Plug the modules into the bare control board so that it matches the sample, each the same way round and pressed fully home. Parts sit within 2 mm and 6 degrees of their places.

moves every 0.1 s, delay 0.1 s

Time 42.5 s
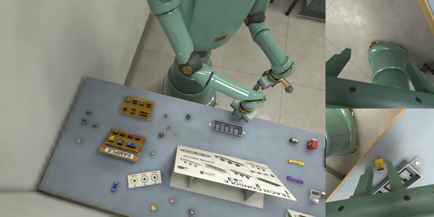C569 R588761340500600503562502422028e524689371 L623751371498600499409498460110e604705443

R501510500
R501506499
R500503499
hold
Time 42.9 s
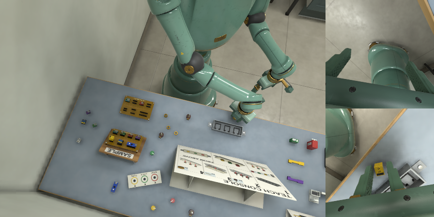C569 R588764340501600503562502422028e526688371 L623751371498600499409498460110e604705443

hold
hold
R500500501500500500497
hold
R500500500500500500497
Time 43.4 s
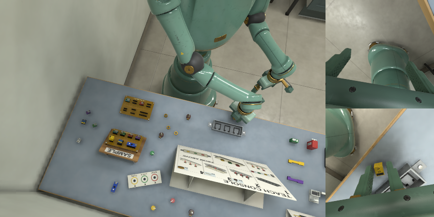C569 R588764340501600503562502422025e526688371 L623751371498600499409498460110e604705443

hold
R500499500500500500497
hold
R500499500500500500497
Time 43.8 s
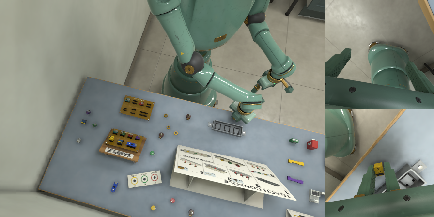C569 R588764340501600503562502422019e526688371 L623751371498600499409498460110e604705443

R500500500
R500500500500500500497
hold
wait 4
R499493501500500500492
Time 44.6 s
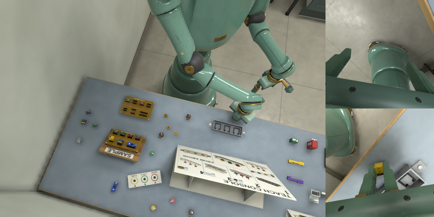C569 R588764340501600503562502422015e526688371 L623751371498600499409498460110e605705443

R498486502500501500492
R493478503500502500493
R487472503500503500500
R476472504500505500500
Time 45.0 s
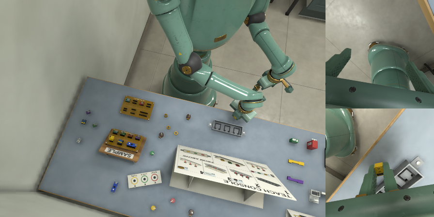C569 R587759340501600503561501421015e523690372 L623751371498600499409498460110e605705443

R466477504501507501500
R459486504501509501500
R455494504500509501500
R453498503500509501500
